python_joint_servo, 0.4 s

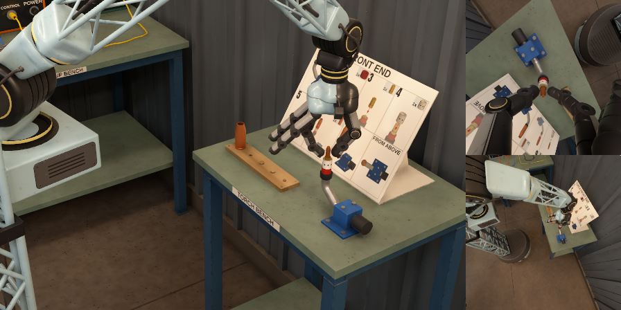R joints 62 47 46 102 -44 50 -131, 646 -327 1025, 0 -1 -100, -72 70 0, 14, tips 0 -20 176, 30 124 157, 0 18 178, -30 124 157. Torso joints 618. Base. Camera -516 -1257 1880, 59 63 -51, 74 -68 1
arm.servo_j([1.076, 0.828, 0.802, 1.780, -0.768, 0.876, -2.284])
arm.gripper.move(0.014)
arm.move_thumb(0.000, -0.020, 0.176)
arm.move_index(0.030, 0.124, 0.157)
arm.move_middle(0.000, 0.018, 0.178)
arm.move_ring(-0.030, 0.124, 0.157)
torso.move(0.618)
base.move(0.000, 0.000, 0.000)

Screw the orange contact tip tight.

arm.servo_j([1.135, 0.878, 0.900, 1.781, -0.861, 0.927, -2.650])
arm.gripper.move(0.005)
arm.move_thumb(0.000, -0.018, 0.176)
arm.move_index(0.030, 0.124, 0.158)
arm.move_middle(0.000, 0.011, 0.178)
